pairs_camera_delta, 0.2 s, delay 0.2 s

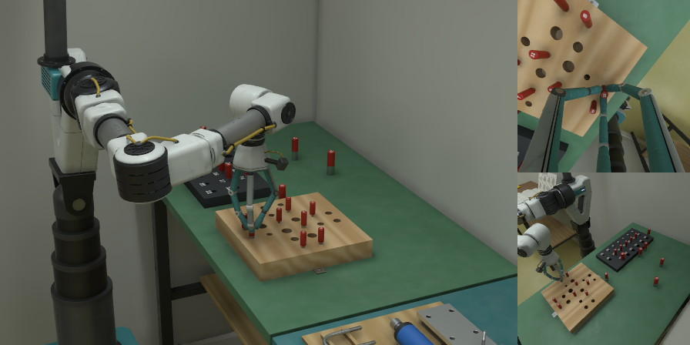R -15 122 1925, 0 93 37, -91 16 -39, 8, tips 0 -10 198, 10 5 199, -10 5 199. Base. Camera 1819, 0 -92 -40

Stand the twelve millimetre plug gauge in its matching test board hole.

position x=+1 y=+0 z=+0 rotation rx=+0.0 ry=+0.0 rz=+0.0 grip=+2 thumb thumb_x=+0 thumb_y=-2 thumb_z=+0 index index_x=+1 index_y=+1 index_z=+0 middle middle_x=-1 middle_y=+1 middle_z=+0 | base forward=+0 left=+0 turn_left=+0.0
